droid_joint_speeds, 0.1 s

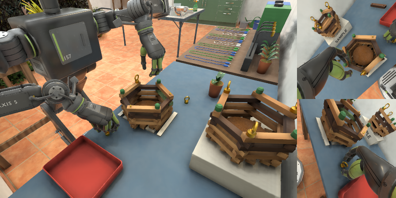R joints 80 63 -93 131 57 -53 37, 393 -151 33, -1 -1 -100, 76 65 -1, 33, tips 14 23 124, 23 70 125, 6 71 125, -10 41 60, -22 40 54. L joints 103 38 -85 115 82 -85 64, 432 88 183, -20 4 -98, -95 23 21, 34, tips 15 -22 124, 24 -71 125, 6 -71 125, -10 -40 66, -21 -39 59. Torso joints 389. Base. Camera 758 -377 482, -46 64 -62, 83 56 -3

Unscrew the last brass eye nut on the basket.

[0.39, -0.04, 0.20, -0.08, 0.82, -0.20, -0.57, 0.65, 0.000, 0.000, 0.000, 0.000, 0.000, 0.000, 0.000, 0.000, 0.000, 0.001, -0.014, 0.028, -0.001, 0.007, 0.012, 0.03, -0.22, 0.01, 0.11, 0.36, -0.37, 0.98, 0.65, 0.000, 0.000, 0.000, 0.000, 0.000, 0.000, 0.000, 0.000, 0.000, 0.000, 0.000, 0.000, 0.000, 0.000, 0.000, 0.000, 0.000, 0.000, 0.00]
